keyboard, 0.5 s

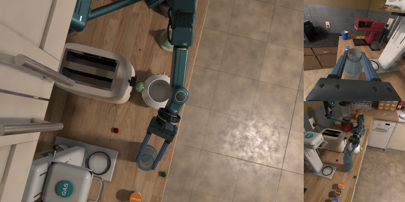R -15 796 -127, -41 30 -86, -90 1 43, 43. Camera 1019, 0 100 7, 100 0 0

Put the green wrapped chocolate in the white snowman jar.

> d8 r15 w3 k7 e1 l1 x10
